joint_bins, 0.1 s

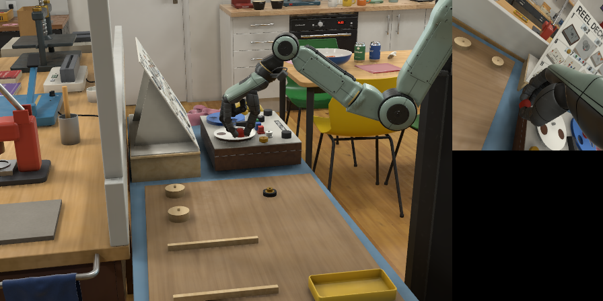R joints 73 19 107 4 -89 -5, 281 -551 139, 0 0 -100, 40 -92 0, 12, tips 19 40 148, 32 70 150, 8 72 149, -14 51 68. Torso joints 720. Base. Camera 1725 138 656, -84 -43 -34, -45 89 -2

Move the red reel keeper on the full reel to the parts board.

119 124 128 122 132 135 1 128 128 128 128 128 128 128 128 128 128 128 128 128 128 128 128
